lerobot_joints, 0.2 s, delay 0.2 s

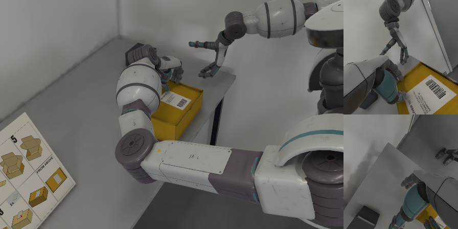R joints 54 89 -45 112 73 -52 -154, 653 -563 948, 89 5 -46, -46 0 -89, 119, tips 21 -14 152, 30 128 154, 6 130 155. L joints 90 0 -73 69 -87 55 133, 683 -366 927, 1 -23 -97, 19 95 -23, 36, tips 19 -30 154, 30 -86 155, 6 -86 155. Torso joints 471. Base. Camera 156 753 1810, 32 -69 -65, -89 -45 4
{"right_j1.pos": 54.1, "right_j2.pos": 89.1, "right_j3.pos": -45.0, "right_j4.pos": 112.1, "right_j5.pos": 73.5, "right_j6.pos": -52.3, "right_j7.pos": -154.2, "right_grip.pos": 100, "right_thumb_x.pos": 21.0, "right_thumb_y.pos": -13.7, "right_thumb_z.pos": 151.8, "right_index_x.pos": 30.1, "right_index_y.pos": 127.6, "right_index_z.pos": 154.3, "right_middle_x.pos": 5.9, "right_middle_y.pos": 129.9, "right_middle_z.pos": 154.8, "left_j1.pos": 89.9, "left_j2.pos": -0.3, "left_j3.pos": -73.2, "left_j4.pos": 68.8, "left_j5.pos": -86.9, "left_j6.pos": 55.4, "left_j7.pos": 133.3, "left_grip.pos": 30, "left_thumb_x.pos": 18.8, "left_thumb_y.pos": -29.6, "left_thumb_z.pos": 153.7, "left_index_x.pos": 29.6, "left_index_y.pos": -85.6, "left_index_z.pos": 154.8, "left_middle_x.pos": 5.8, "left_middle_y.pos": -85.7, "left_middle_z.pos": 154.7, "t1.pos": 471.5, "forward.pos": 0.0, "left.pos": 0.0, "turn_left.pos": 0.0}

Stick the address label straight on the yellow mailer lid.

{"right_j1.pos": 54.1, "right_j2.pos": 89.0, "right_j3.pos": -45.0, "right_j4.pos": 112.0, "right_j5.pos": 73.5, "right_j6.pos": -52.4, "right_j7.pos": -154.3, "right_grip.pos": 100, "right_thumb_x.pos": 21.0, "right_thumb_y.pos": -13.9, "right_thumb_z.pos": 152.5, "right_index_x.pos": 30.1, "right_index_y.pos": 129.8, "right_index_z.pos": 154.0, "right_middle_x.pos": 5.9, "right_middle_y.pos": 130.2, "right_middle_z.pos": 154.8, "left_j1.pos": 87.6, "left_j2.pos": 3.8, "left_j3.pos": -72.3, "left_j4.pos": 74.2, "left_j5.pos": -86.5, "left_j6.pos": 53.7, "left_j7.pos": 133.0, "left_grip.pos": 29, "left_thumb_x.pos": 21.1, "left_thumb_y.pos": -30.2, "left_thumb_z.pos": 153.8, "left_index_x.pos": 29.6, "left_index_y.pos": -85.5, "left_index_z.pos": 154.9, "left_middle_x.pos": 5.8, "left_middle_y.pos": -85.8, "left_middle_z.pos": 154.7, "t1.pos": 471.2, "forward.pos": 0.2, "left.pos": 0.0, "turn_left.pos": 0.0}
